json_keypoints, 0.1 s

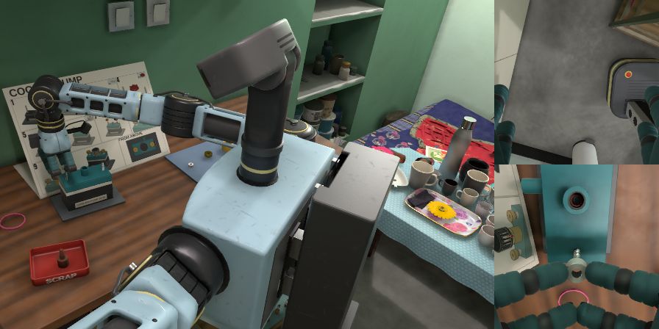R 617 -97 115, 0 -1 -100, -89 45 -1, 11, tips 19 -13 108, 19 14 108, -19 6 108, -19 -6 108. L 337 472 221, 0 0 -100, 0 -100 0, 112, tips 19 66 131, 19 -66 131, -19 -66 131, -19 66 131. Base. Camera -160 576 811, 32 -78 -55, -89 -44 11
{"right": {"points": [616.3, -96.0, 235.0, 630.2, -103.8, 115.1, 602.9, -90.0, 114.9], "thumb": [18.6, -13.1, 108.2], "index": [18.6, 13.7, 108.1], "middle": [-18.6, 6.4, 107.6], "ring": [-18.6, -6.5, 107.6]}, "left": {"points": [337.6, 472.1, 340.6, 337.3, 406.0, 220.8, 337.5, 537.7, 220.4], "thumb": [18.6, 66.1, 131.0], "index": [18.6, -66.1, 131.0], "middle": [-18.6, -66.1, 131.0], "ring": [-18.6, 66.1, 131.0]}, "base": [0.0, 0.0, 0.000]}

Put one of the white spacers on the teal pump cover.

{"right": {"points": [616.6, -96.4, 234.1, 625.8, -101.8, 114.1, 607.9, -92.7, 114.0], "thumb": [18.6, -11.7, 107.2], "index": [18.6, 10.3, 106.1], "middle": [-18.6, 3.9, 106.1], "ring": [-18.6, -4.0, 106.0]}, "left": {"points": [337.5, 472.3, 340.6, 337.3, 406.1, 220.8, 337.4, 537.8, 220.4]}, "base": [0.1, 0.0, 0.000]}
